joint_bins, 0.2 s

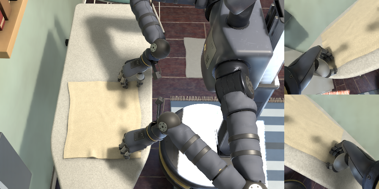R joints 93 9 -95 120 55 -95 107, 411 61 896, 0 0 -100, 100 7 0, 33, tips 15 23 124, 21 71 125, 4 71 125, -12 71 122, -28 73 109. L joints -37 80 37 142 55 -72 53, 392 337 896, 1 1 -100, -100 -7 -1, 33, tips 15 -23 124, 21 -71 125, 4 -71 125, -12 -72 122, -28 -73 109. Torso joints 598. Camera 362 862 2011, 1 -56 -83, -100 -2 0

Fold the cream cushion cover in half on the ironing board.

128 128 128 128 128 128 128 73 128 132 128 128 125 128 128 124 128 128 124 128 128 124 128 128 128 128 128 128 128 128 73 128 124 128 128 132 128 128 132 128 128 132 128 128 132 128 128
